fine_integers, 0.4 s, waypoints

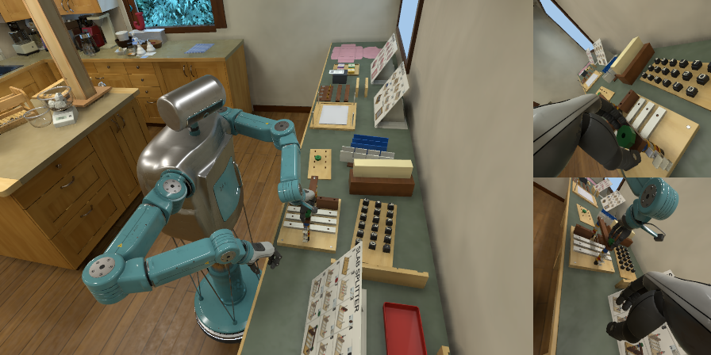R 358 -309 1075, 0 0 -100, 71 70 0, 33, tips 15 23 124, 22 70 125, 4 71 125. L 447 -26 1041, -1 0 -100, -22 -98 0, 51, tips 15 -14 124, 21 -80 125, 4 -80 125. Base. Camera 582 -832 1893, -25 73 -63, 96 25 -9
35819,-30942,107458,12094,28968,56,3275,1487,2284,12432,2152,7040,12507,407,7079,12513,44727,-2631,104072,-31201,3470,192,5145,1505,-1360,12406,2067,-7972,12509,412,-8037,12479,0,0,0

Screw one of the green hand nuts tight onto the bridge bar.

35802,-30935,107422,12093,28972,62,3251,1467,2304,12389,2162,6956,12560,388,7075,12467,44766,-2747,104299,-31214,3392,183,4849,1505,-1660,12406,2067,-7772,12509,412,-7837,12479,-1,1,-1
